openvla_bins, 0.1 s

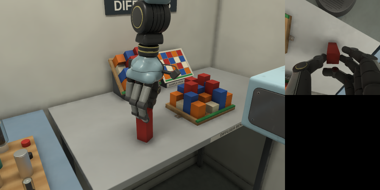R 7 44 675, -5 91 42, -56 32 -77, 35, tips 0 -28 176, 30 37 178, 0 29 179, -30 -17 149. Base. Camera 1286, -2 -92 -40

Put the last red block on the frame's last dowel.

129 121 125 128 130 129 33 128 128 128 128 128 128 128 128 128 128 128 128 128 128 128
